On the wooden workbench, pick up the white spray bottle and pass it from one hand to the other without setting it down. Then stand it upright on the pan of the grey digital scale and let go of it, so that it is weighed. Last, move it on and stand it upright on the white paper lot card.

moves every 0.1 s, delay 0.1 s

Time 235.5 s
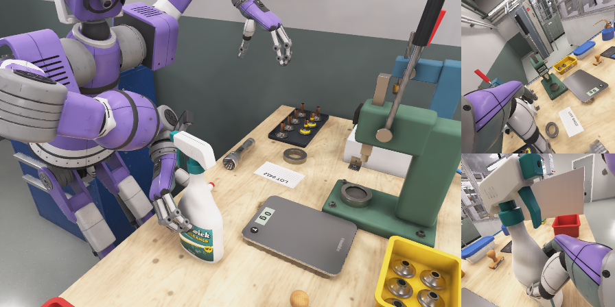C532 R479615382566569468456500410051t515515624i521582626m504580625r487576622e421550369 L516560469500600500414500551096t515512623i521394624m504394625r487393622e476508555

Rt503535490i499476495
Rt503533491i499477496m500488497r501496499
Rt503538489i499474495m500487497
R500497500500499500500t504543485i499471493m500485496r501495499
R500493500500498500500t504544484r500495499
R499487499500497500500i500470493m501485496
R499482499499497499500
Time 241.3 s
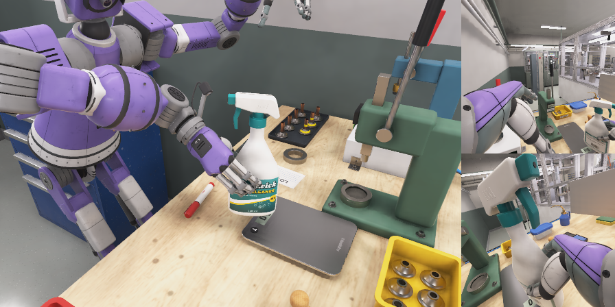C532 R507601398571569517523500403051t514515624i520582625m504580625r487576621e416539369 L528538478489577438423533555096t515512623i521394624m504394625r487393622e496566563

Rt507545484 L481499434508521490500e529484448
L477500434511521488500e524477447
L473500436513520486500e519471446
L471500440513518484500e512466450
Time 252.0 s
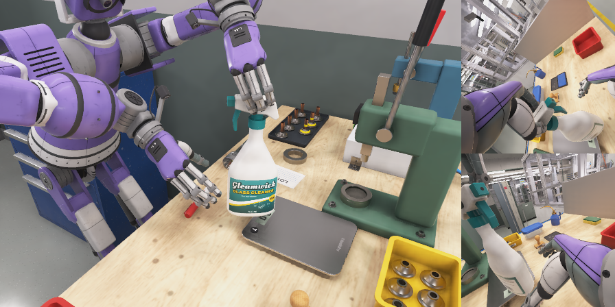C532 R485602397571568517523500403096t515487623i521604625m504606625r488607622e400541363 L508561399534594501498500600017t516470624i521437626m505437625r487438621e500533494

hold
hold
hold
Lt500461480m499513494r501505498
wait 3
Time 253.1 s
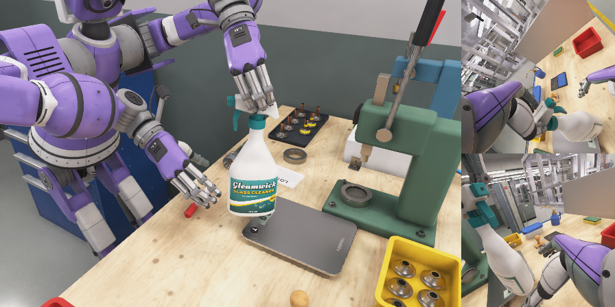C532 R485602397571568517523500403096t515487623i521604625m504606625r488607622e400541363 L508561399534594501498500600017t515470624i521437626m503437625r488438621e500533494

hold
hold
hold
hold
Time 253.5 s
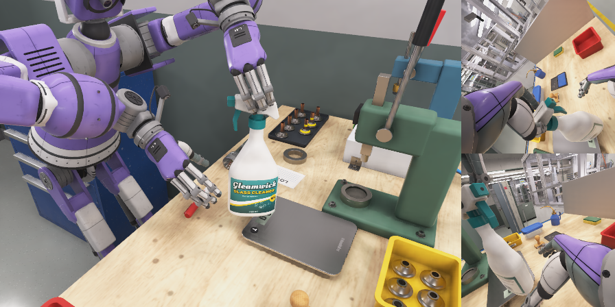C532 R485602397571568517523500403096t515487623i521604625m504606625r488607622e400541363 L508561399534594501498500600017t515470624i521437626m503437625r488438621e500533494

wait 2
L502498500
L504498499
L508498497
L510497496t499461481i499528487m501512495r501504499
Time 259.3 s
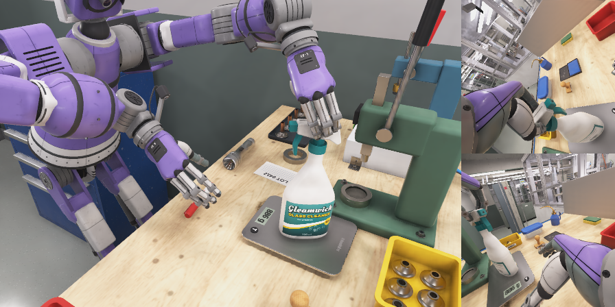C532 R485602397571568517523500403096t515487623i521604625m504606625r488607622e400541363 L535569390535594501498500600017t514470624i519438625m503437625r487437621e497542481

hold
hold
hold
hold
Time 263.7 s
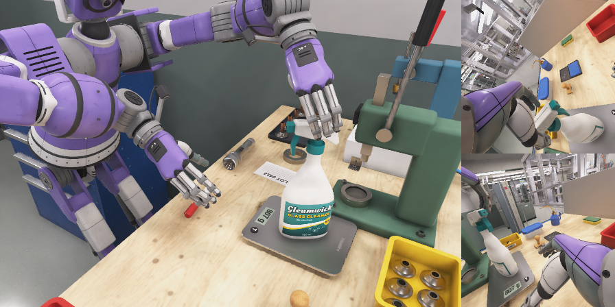C532 R485602397571568517523500403096t515487623i521604625m504606625r488607622e400541363 L534565390534594501498500600059t515491624i521416625m504416625r487415621e496539481

L494484500
L494485499
L495488500
L496490500
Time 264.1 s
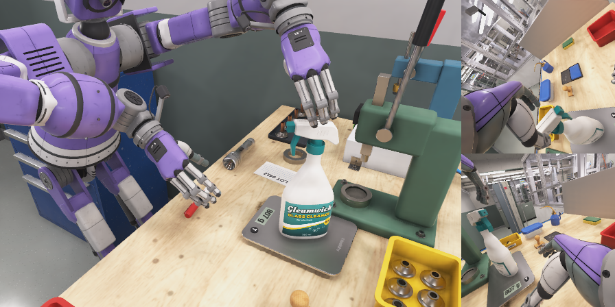C532 R485602397571568517523500403096t515487623i521604625m504606625r488607622e400541363 L532559390534594501498500600059t515491624i521416625m504416625r487415621e494536480

L498492500
L499495500
hold
L500499500
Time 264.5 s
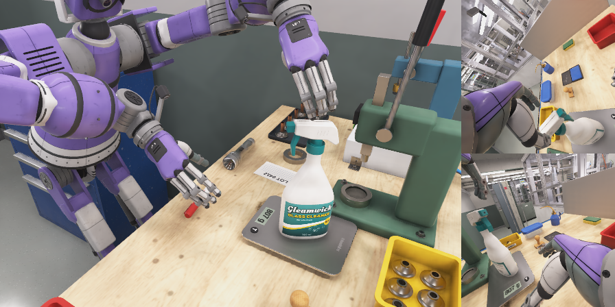C532 R485602397571568517523500403096t515487623i521604625m504606625r488607622e400541363 L531557390534594501498500600059t515491624i521416625m504416625r487415621e493535479

hold
hold
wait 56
L501502500t500496500i500501500m500501500r500502500
L502505500t501492500i500504500m500502500
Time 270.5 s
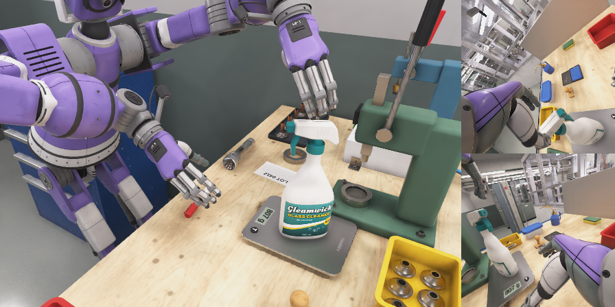C532 R485602397571568517523500403096t515487623i521604625m504606625r488607622e400541363 L531557390534594501498500600059t515490624i521416625m504416625r487415621e493535479

L503508500t500497500i500501500m500501500
L503510500t500493500i500504500m500503500r500502500
L504513500t500503500i500501500m500502500
L505515501t500503500e504505506
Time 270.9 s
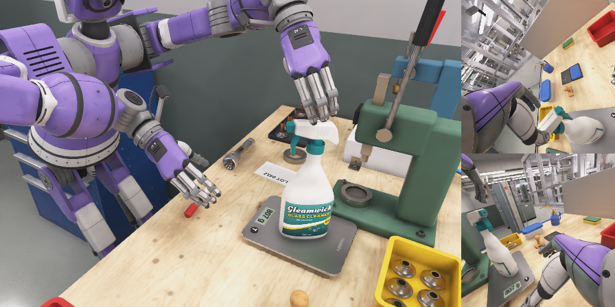C532 R485602397571568517523500403096t515487623i521604625m504606625r488607622e400541363 L532561390534594501498500600049t515484624i521420625m504419625r487418621e495537480

L505516500
L505515500t500501500m500501500
L504514499
L504511499
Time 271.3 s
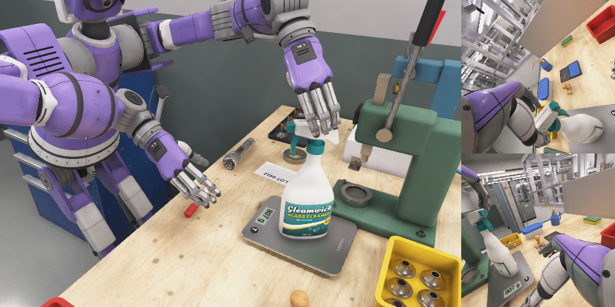C532 R485602397571568517523500403096t515487623i521604625m504606625r488607622e400541363 L534567390534594501498500600052t515487624i521420625m504419625r487418621e496540481

L503508499
L502506500
hold
hold
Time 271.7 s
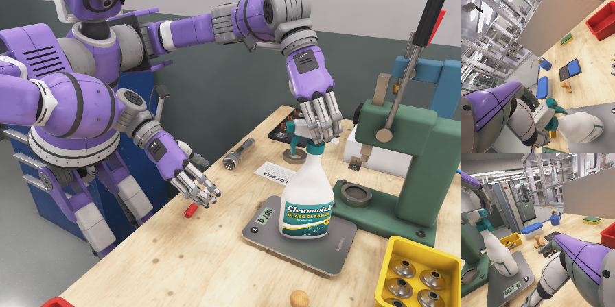C532 R485602397571568517523500403096t515487623i521604625m504606625r488607622e400541363 L535570390535594501498500600052t515487624i521420625m504420625r487418621e497542481

hold
Lt500495500i500505500m500505500r500505500
hold
Lt500495500i500505500m500505500r500505500
Lt500496500i500505500m500505500r500505500
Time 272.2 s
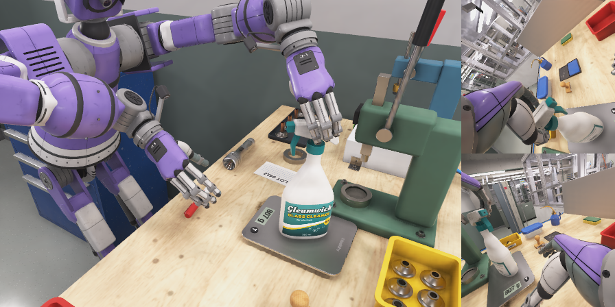C532 R485602397571568517523500403096t515487623i521604625m504606625r488607622e400541363 L535570390534594501498500600043t515482624i521425625m504425625r487423621e497542481

Lt500496500i500505500m500505500r500505500
Lt500496500i500505500m500505500r500505500
Lt500496500i500505500m500505500r500505500
Lt500496500i500505500m500505500r500504500
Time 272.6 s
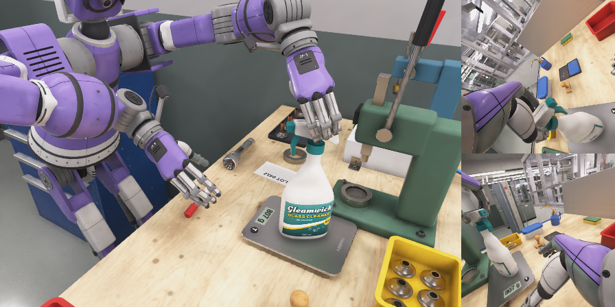C532 R485602397571568517523500403096t515487623i521604625m504606625r488607622e400541363 L535570390534594501498500600031t515478625i521431625m504431625r487430621e497541481

Lt500495500i500505500m500505500r500504500
Lt500495500i500505500m500505500r500504500
Lt500495500i500505500m500505500r500504500
Lt500495500m500506500r500504500
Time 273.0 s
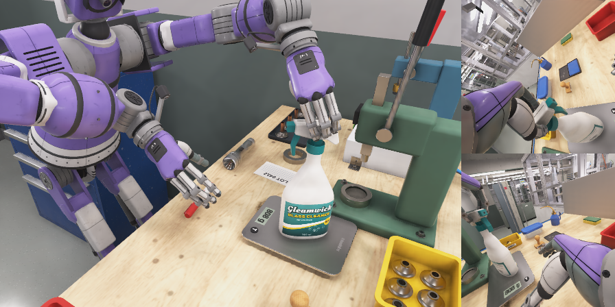C532 R485602397571568517523500403096t515487623i521604625m504606625r488607622e400541363 L535570390534594501498500600021t515473625i521436626m504437626r487435621e497541481

Lt501484495i500509497m500504498r500507500
Lt503468487i499517493m500508495
Lt505457478i499524489m501512493r501506498
Lt505459479r501507497
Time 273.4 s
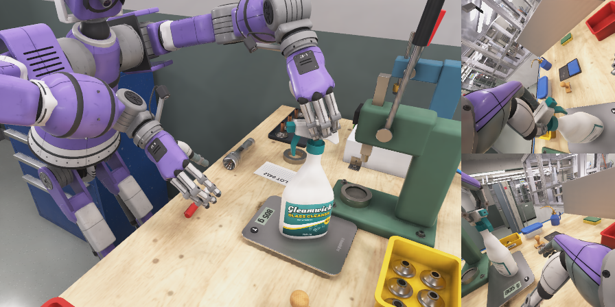C532 R485602397571568517523500403096t515487623i521604625m504606625r488607622e400541363 L535570390535594501498500600018t516470624i522438625m504438625r487438622e497542481

Lt504458479i498526489m500514495
Li495525489r500506498
hold
L500500500
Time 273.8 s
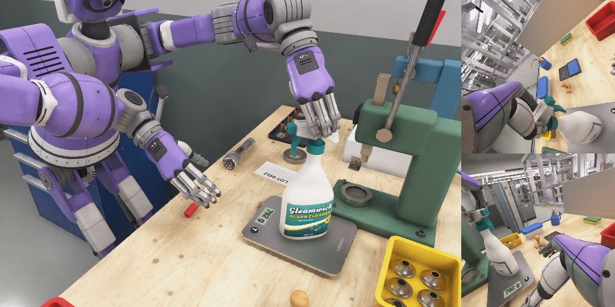C532 R485602397571568517523500403096t515487623i521604625m504606625r488607622e400541363 L535570390534594501498500600017t516470624i518437625m503438626r487440621e497542481

Lt504459479i501527488m502513493
hold
hold
hold
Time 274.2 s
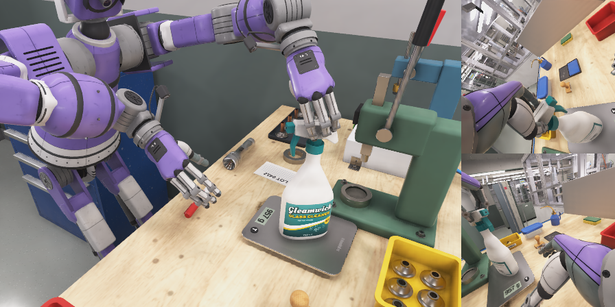C532 R485602397571568517523500403096t515487623i521604625m504606625r488607622e400541363 L535569390535594501498500600017t518471624i525438626m504439625r487439621e497541481

hold
hold
hold
hold
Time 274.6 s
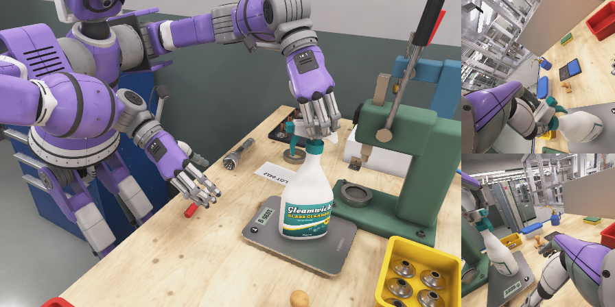C532 R485602397571568517523500403096t515487623i521604625m504606625r488607622e400541363 L535569390535594501498500600017t517471624i525438626m504439625r487439621e497541481

hold
hold
Lt502458478i495526488m500512494r501506498
hold
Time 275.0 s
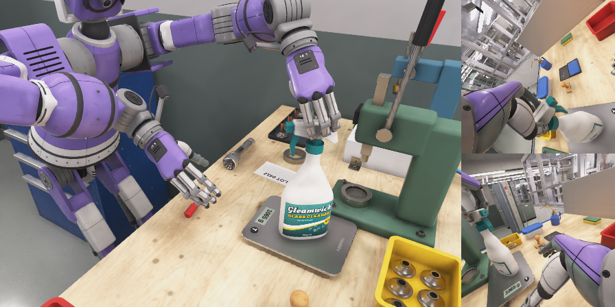C532 R485602397571568517523500403096t515487623i521604625m504606625r488607622e400541363 L535569390535594501498500600017t517471624i525438626m504439625r487439621e497541481

hold
hold
hold
Lt502459479m502513494
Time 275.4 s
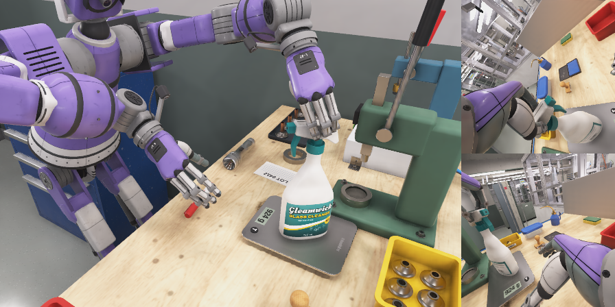C532 R485602397571568517523500403096t515487623i521604625m504606625r488607622e400541363 L535570390534594501498500600017t516470624i520437625m503438625r488439621e497542481

hold
hold
hold
hold
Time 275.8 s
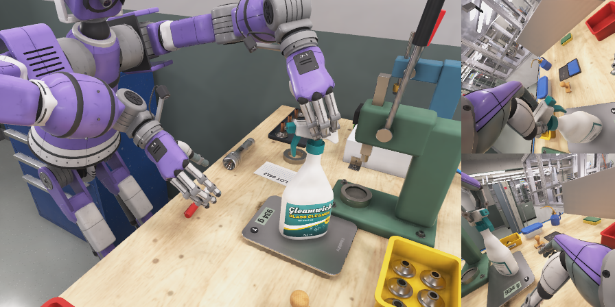C532 R485602397571568517523500403096t515487623i521604625m504606625r488607622e400541363 L535570390534594501498500600017t516470624i520437625m505438625r488439621e497541481

hold
hold
hold
hold
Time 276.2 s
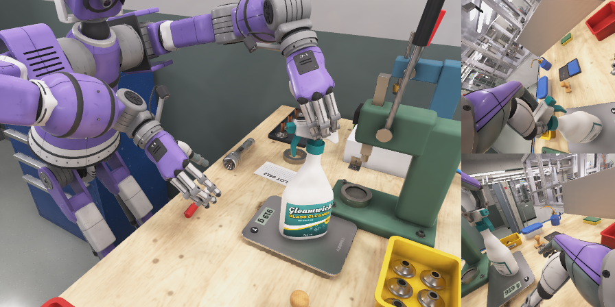C532 R485602397571568517523500403096t515487623i521604625m504606625r488607622e400541363 L535570390534594501498500600017t516470624i520437625m505438625r488439621e497541481

hold
hold
hold
hold
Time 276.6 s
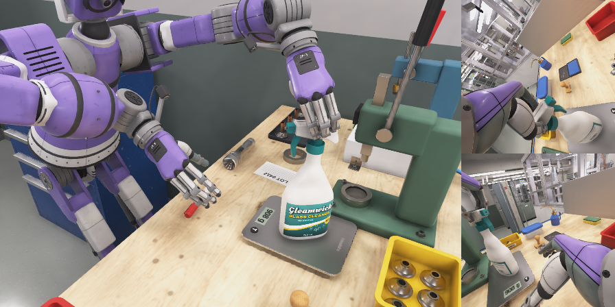C532 R485602397571568517523500403096t515487623i521604625m504606625r488607622e400541363 L535570390534594501498500600017t516470624i520437625m505438625r488439621e497541481

Lt501459479
hold
hold
hold
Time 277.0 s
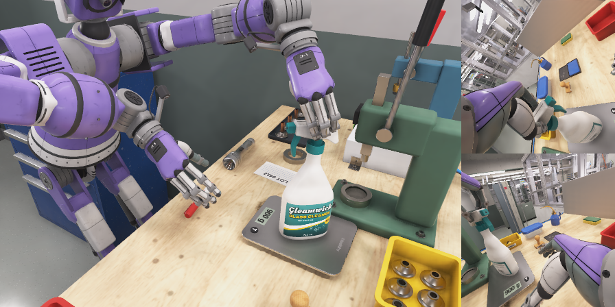C532 R485602397571568517523500403096t515487623i521604625m504606625r488607622e400541363 L535570390534594501498500600017t516470624i520437625m505438625r488439621e497541481

hold
L500497500
L500493501
L499488501
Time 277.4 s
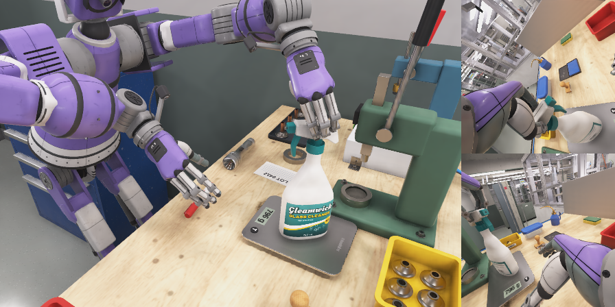C532 R485602397571568517523500403096t515487623i521604625m504606625r488607622e400541363 L535569390534594501498499600017t516470624i520437625m505438625r488439621e497541481

L499482503
L498480506499502500500
L497479510499503500500
L497484514500504499500
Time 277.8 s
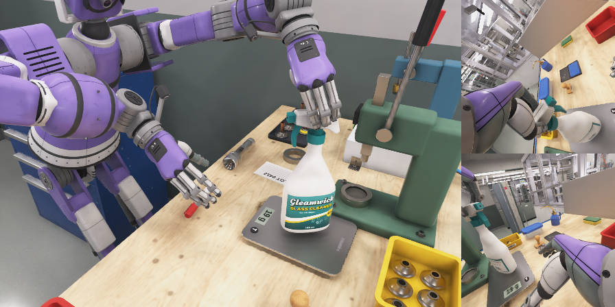C532 R485602397571568517523500403096t515487623i521604625m504606625r488607622e400541363 L535563392534594500500500600017t516470624i520437625m505438625r488440621e497539483

L497489518500505499500t500459479
L497495521500507500500
L497497522500507501500
L498499523500508500500e510502525
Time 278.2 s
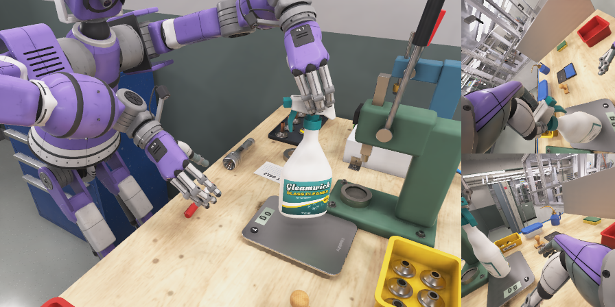C532 R485602397571568517523500403096t515487623i521604625m504606625r488607622e400541363 L534561400535594497508500600017t516470624i520437625m505438625r488439621e501539492

L498499523500508500500e509502526
L498498523500508500500e508503524
L497499523500507501500e507505523
L497499521500507500500e506505521
